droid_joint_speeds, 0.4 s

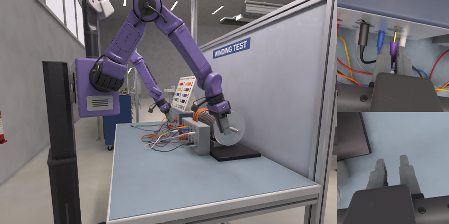R joints 161 29 -23 115 -30 -21 19, 468 -473 166, 33 -10 -94, -30 -96 0, 22. L joints 138 -7 23 112 73 15 -80, 528 60 117, 48 -13 -87, -26 -97 0, 11. Torso joints 768. Base. Camera -97 -1007 351, 49 86 -14, 87 -49 -1

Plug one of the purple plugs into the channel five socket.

[-0.02, 0.01, 0.01, -0.02, 0.00, 0.00, 0.00, 0.76, -0.12, 0.05, 0.02, -0.18, 0.25, 0.05, -0.36, 1.00, 0.002, 0.000, 0.000, 0.000]
